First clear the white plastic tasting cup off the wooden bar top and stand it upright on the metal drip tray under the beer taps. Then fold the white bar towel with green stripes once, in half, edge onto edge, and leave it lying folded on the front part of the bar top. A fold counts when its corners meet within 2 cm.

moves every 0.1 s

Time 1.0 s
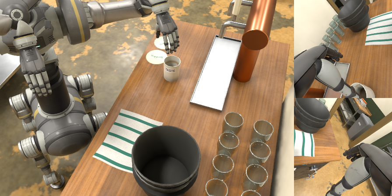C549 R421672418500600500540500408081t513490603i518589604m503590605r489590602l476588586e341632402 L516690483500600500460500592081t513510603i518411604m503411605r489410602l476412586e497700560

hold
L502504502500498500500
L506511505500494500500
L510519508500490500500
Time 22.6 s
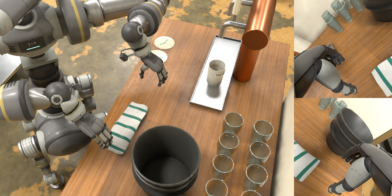C549 R461709391500600500592500461069t513499605i517581605m503580605r489581603l478578591e360667390 L504709454487599505409486539065t513499605i518422605m503422606r489421602l477422591e513675535

Rt500493500 Lt500509500i500491500m500491500r500491500
Rl499506497 Ll499494497
L502502503499502500500
Rm500501500 L505506511498506501500t500501500
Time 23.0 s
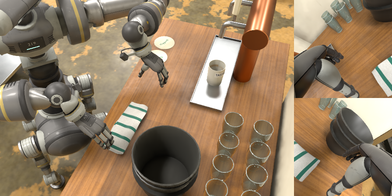C549 R461709391500600500592500461079t513493604i517585605m503585605r489586603l477581589e360667390 L504709455488599505410487541079t512506604i518415605m503415606r489414602l477418589e512676537

Rl499504498 L508511521496510501500
L512515529495513501500e477548545
L513517533494516501500e466552548
L514518534494517501500
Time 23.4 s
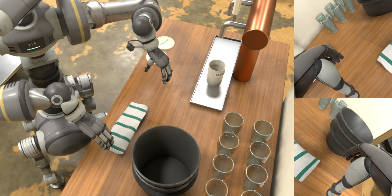C549 R461709391500600500592500461079t513493604i517585605m503585605r489586603l477583588e360667390 L509716467486599499421489560079t512507604i518415605m503415606r489414602l477418589e502696554

L513517534493517501500
L514519534494516501500
L514519533494516501500
L514518533494517501500
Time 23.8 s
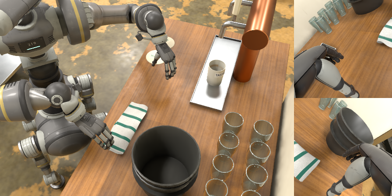C549 R461709391500600500592500461079t513494604i517585605m503585605r489586603l477583588e360667390 L515724482483598493439495579079t512507604i518415605m503415606r489414602l477418589e482714568

L513516531494516500500
L510513524496512500500
L507509516498508500500
L503504507499504500500
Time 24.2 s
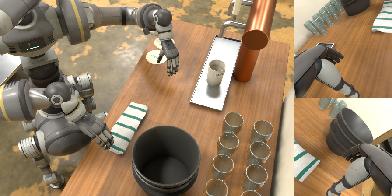C549 R461709391500600500592500461079t513494604i517585605m503585605r489586603l477583588e360667390 L518729492482598490452500588079t512507604i518415605m503415606r489414602l477418589e472720571

hold
hold
L506501503497503498500
L512502506494506496500
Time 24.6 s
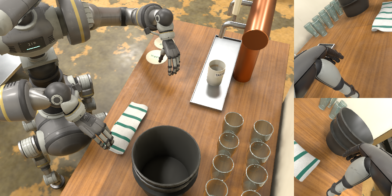C549 R461709391500600500592500461079t513493604i517585605m503585605r489586603l477583588e360667390 L520729492484598487455504589079t512507604i518415605m503415606r489414602l477418589e471720571

L516502509491508494500
L519503511489509492500
L520504512489510492500
L520504512489510492500
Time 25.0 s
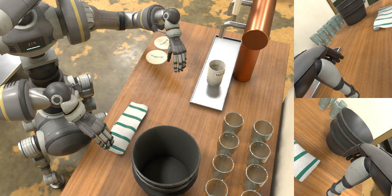C549 R461709391500600500592500461079t513493604i517585605m503585605r489586603l477583588e360667390 L529731497492596473470523592079t512507604i518415605m503415606r489414602l477418589e468726570

L521504512488510492500
L520504512489510492500
L516503510491509494500
L511502506494506496500
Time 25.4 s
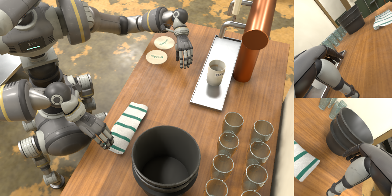C549 R461709391500600500592500461079t513493604i517585605m503585605r489586603l477583588e360667390 L536732501497591459486540591079t512507604i518415605m503415606r489414602l477418589e469730565

L506501503497503497500
hold
hold
hold
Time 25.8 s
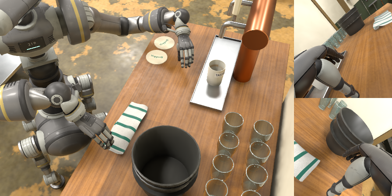C549 R461709391500600500592500461079t513493604i517585605m503585605r489586603l477583588e360667390 L537732502498591458488542590079t512507604i518415605m503415606r489414602l477418589e470730564

L494499493503496502500
L488498486505492503500
L483496480506489504500
L480495477508487504500
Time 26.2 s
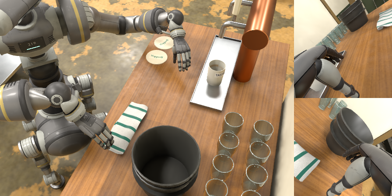C549 R461709391500600500592500461079t513493604i517585605m503585605r489586603l477583588e360667390 L532731495499594465474533591079t512507604i518415605m503415606r489414602l477418589e468730566

L478495475509486504500
L478495474508485505500
L479496474508485505500
L479495475508486505500
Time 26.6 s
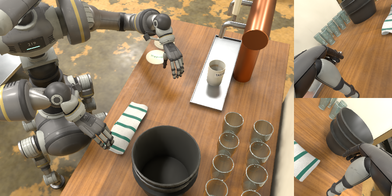C549 R461709391500600500592500461079t513493604i517585605m503585605r489586603l477583588e360667390 L523729484498597478453519586079t512507604i518415605m503415606r489414602l477418589e469726569

L479495475508486505500
L479496475508485505500
L479496474508485505500
L479495474509486505500
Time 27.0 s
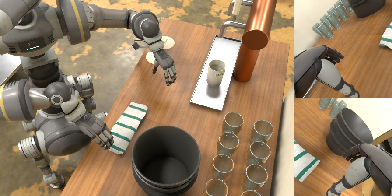C549 R461709391500600500592500461079t513493604i517585605m503585605r489586603l477583588e360667390 L513727473495599490434504575079t512507604i518415605m503415606r489414602l477418589e480720565

L479495474509486505500
L479495474508485505500
L479495475508485505500e544456468
L479496475508486505500e542445463
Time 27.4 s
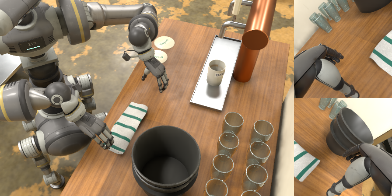C549 R461709391500600500592500461079t513494604i517585605m503585605r489586603l477583588e360667390 L504725462488599501419490558079t512507604i518415605m503415606r489414602l477418589e500705553

L478497474508486505500e538434457
L477499476507486505500e530423453
L475506481505490503500e518429456
L472514486503494502500e508445458
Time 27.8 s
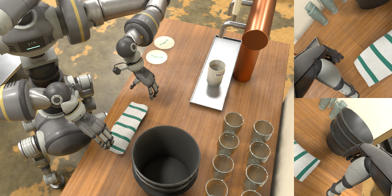C549 R461709391500600500592500461079t513493604i517585605m503585605r489586603l477583588e360667390 L493727453483598508411481542079t512507604i518415605m503415606r489414602l477418589e513674534

L472517490e503463463
L476518493500499501500e501476467
L487516495
L498512495
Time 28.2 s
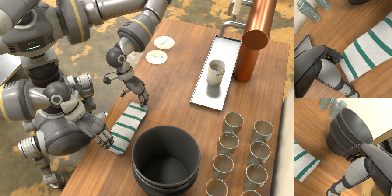C549 R461709391500600500592500461079t513493604i517585605m503585605r489586603l477583588e360667390 L485734450481598509411479540079t512507604i518415605m503415606r489414602l477418589e514661519

L504509496
L506507496
L507504496
L507502496
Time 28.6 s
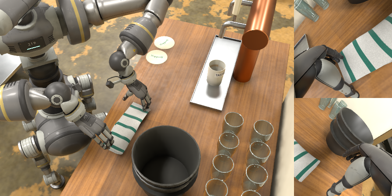C549 R461709391500600500592500461079t513493604i517585605m503585605r489586603l477583588e360667390 L488737448481598508411479540079t512507604i518415605m503415606r489414602l477418589e515662518

L506501497
L506501497
hold
hold
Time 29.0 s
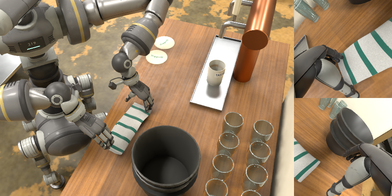C549 R461709391500600500592500461079t513493604i517585605m503585605r489586603l477583588e360667390 L490737447481598508411479540079t512507604i518415605m503415606r489414602l477418589e515662518

L500500500
hold
L500499500t500499500i500501500m500501500r500501500
L501494500500501499500t500495501i500502501r500504500l500501500
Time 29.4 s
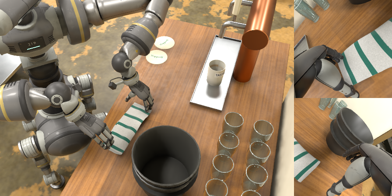C549 R461709391500600500592500461079t513493604i517585605m503585605r489586603l477583588e360667390 L490736447481598508411479541078t513506605i518416606m503415606r489415602l477418589e515662518

L502489500499502498500t500499500i500501500r500501500l499500500
L503492500498503496500t500498500i500503500m500503500r500502500l500499500
L505498499497505495500t500489502i500505501r500504500l499499500
L506500499497506495500t500500499i500499500m500500499r500501500l500501500
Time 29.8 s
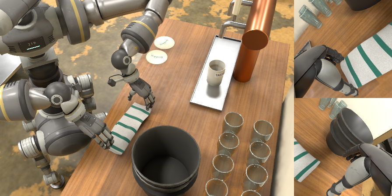C549 R461709391500600500592500461079t513494604i517585605m503585605r489586603l477583588e360667390 L492734446488599506413486547068t513499606i518419606m503418605r489419602l477419589e514663521

L505500500497505495500t500499499i500501499m500502500r500502500l500503501
L505501500497504494500m500505500r500504500
L504501500497504495500t500497499i500502499
L502501500i500504500m500504500
